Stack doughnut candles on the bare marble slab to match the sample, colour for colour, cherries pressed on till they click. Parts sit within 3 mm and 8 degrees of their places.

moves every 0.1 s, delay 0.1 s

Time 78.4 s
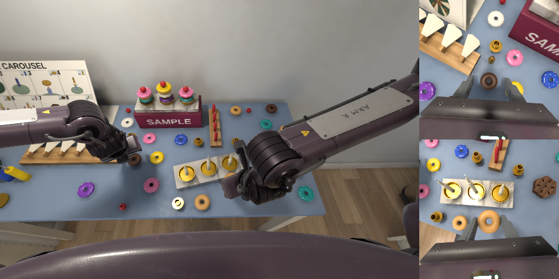C556 R517634305484591539593501537051e591544306 L427644333483591538591500541068e380544277 E498556

R503483533501510500500
R503492532500506500500
R503498529500503500500
R502502523
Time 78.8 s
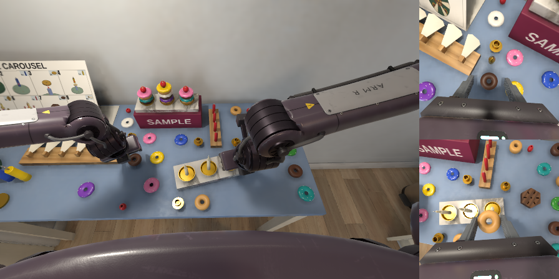C556 R518628320489591541597500526051e593538304 L427644333483591538591500541068e380544277 E498556

R501504517
R500503511
R500501506
hold
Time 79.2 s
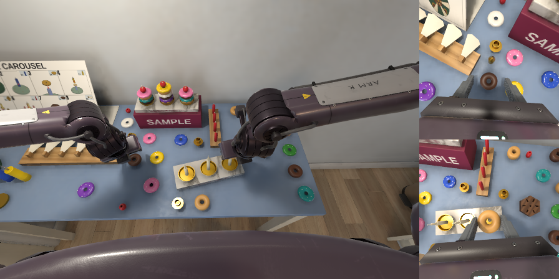C556 R518629327489591541597500525051e594540303 L427644333483591538591500541068e380544276 E498556

R500500499
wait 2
R501500499
R501501498
R501502498
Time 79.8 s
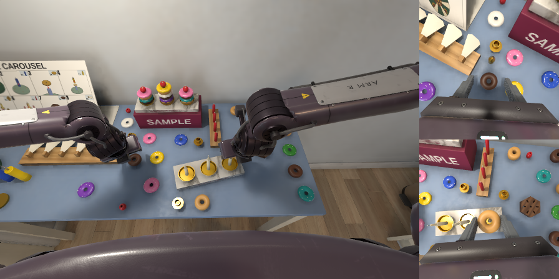C556 R518630327489590541597500525051e594540303 L427644333483591538591500541068e380544277 E498556

R501502498
R501503498
R501504498
R501504498
